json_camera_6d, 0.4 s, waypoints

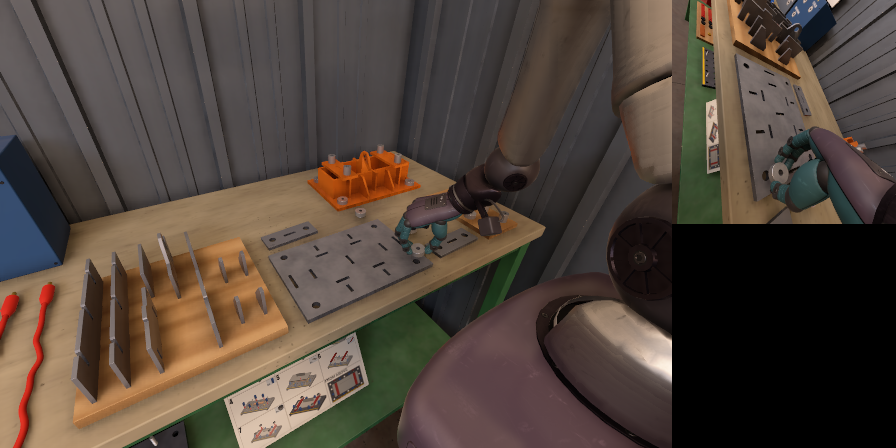R 173 49 648, 5 70 71, -97 -15 21, 22, tips 15 27 124, 25 64 125, 6 64 125, -10 42 56, -22 41 51. Base. Camera 434, 1 -83 -56
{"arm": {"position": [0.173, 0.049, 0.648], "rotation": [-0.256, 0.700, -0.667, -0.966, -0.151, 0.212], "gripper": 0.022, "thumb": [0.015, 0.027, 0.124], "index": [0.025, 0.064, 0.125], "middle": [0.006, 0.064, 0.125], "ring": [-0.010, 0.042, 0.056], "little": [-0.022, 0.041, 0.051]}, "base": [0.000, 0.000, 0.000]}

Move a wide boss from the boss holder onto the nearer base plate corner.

{"arm": {"position": [0.173, 0.051, 0.648], "rotation": [-0.256, 0.699, -0.667, -0.965, -0.153, 0.211], "gripper": 0.007, "thumb": [0.017, 0.042, 0.120], "index": [0.023, 0.054, 0.123], "middle": [0.006, 0.058, 0.122], "ring": [-0.011, 0.042, 0.056], "little": [-0.022, 0.041, 0.051]}, "base": [0.000, 0.000, 0.000]}
